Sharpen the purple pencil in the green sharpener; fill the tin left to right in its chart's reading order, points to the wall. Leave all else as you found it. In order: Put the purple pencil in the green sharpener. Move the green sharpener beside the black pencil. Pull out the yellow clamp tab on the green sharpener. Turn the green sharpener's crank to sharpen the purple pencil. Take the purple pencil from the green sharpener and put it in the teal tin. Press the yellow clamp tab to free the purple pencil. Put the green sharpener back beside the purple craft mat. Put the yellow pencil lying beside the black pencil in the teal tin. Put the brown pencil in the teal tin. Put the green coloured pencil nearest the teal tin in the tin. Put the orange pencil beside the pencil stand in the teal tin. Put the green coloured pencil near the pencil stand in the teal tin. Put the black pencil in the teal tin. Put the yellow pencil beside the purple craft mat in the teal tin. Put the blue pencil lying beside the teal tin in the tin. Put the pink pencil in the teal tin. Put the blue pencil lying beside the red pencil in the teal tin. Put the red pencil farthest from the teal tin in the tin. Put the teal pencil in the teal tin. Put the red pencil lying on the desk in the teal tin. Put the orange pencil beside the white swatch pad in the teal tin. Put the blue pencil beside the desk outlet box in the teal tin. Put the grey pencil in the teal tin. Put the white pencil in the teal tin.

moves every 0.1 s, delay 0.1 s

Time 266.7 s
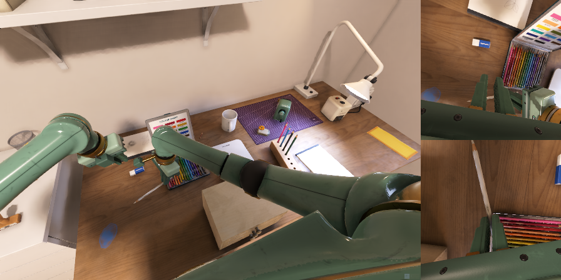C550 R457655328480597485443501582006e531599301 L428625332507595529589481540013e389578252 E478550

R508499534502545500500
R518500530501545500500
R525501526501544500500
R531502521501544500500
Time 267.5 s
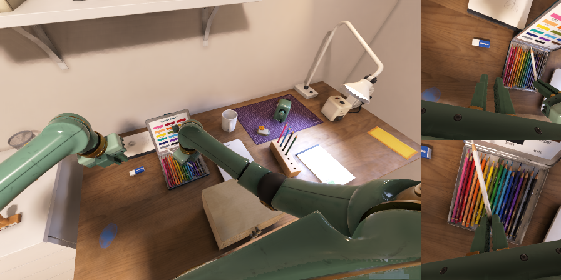C550 R477656350481597517567500574006e542606297 L428625332507595529589481540013e389578252 E478550

R540508514500532499500
R529516510500521500500
R518521506500510500500
R509514502
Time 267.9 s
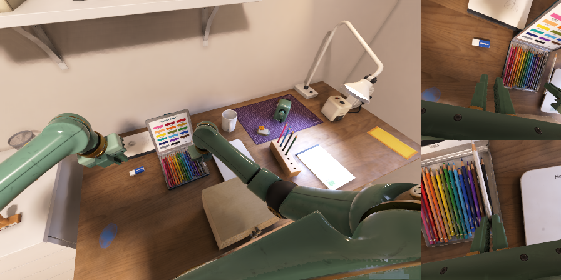C550 R491661356489597523591500541006e548610293 L427625332507595529589481540013e389578252 E478550

R502504500501501500500
hold
R499499499500500500500
R500501499
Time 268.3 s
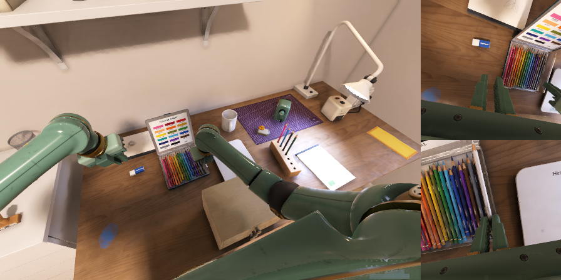C550 R493663356490597524592500539006e549610292 L427625332507595529589481540013e389578252 E478550

R500508499
R501515499
R501516498
R501514498
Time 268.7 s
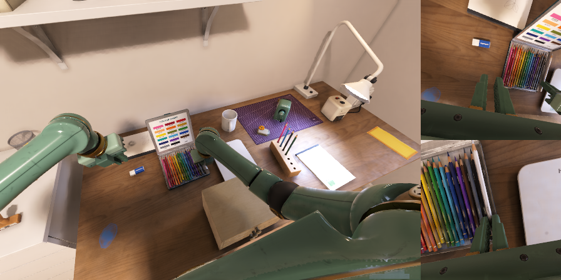C550 R493668356490597523592500540006e549610292 L427625332507595529589481540013e389578252 E478550

R500508499
R500503500500500500514
R500500500500500500506
hold
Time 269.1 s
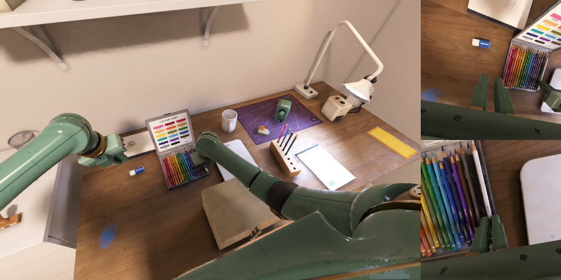C550 R493671356490597523592500540019e549610292 L427625332507595529589481540013e389578252 E478550

hold
hold
hold
R504484498
R510469497
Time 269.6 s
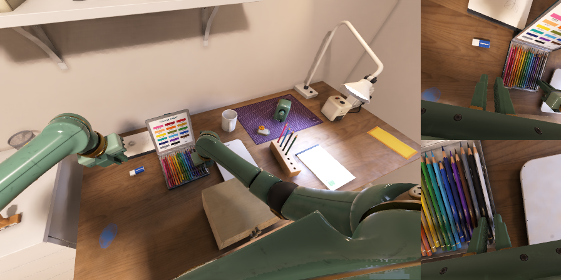C550 R493670355490597523592500540012e549610292 L428625332507595529589481540013e389578252 E478550

R525465493499500500500
R541468489499500499518e531506489
R549475487499500499500
R551482486498500499500
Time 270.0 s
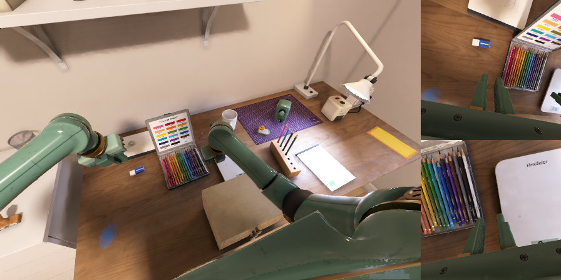C550 R506656352490597523592500540030e558612288 L427625332507595529589481540013e389578252 E478550

R552485485498500499500
R551486485498500499500
R547488487
R539491489499500499500
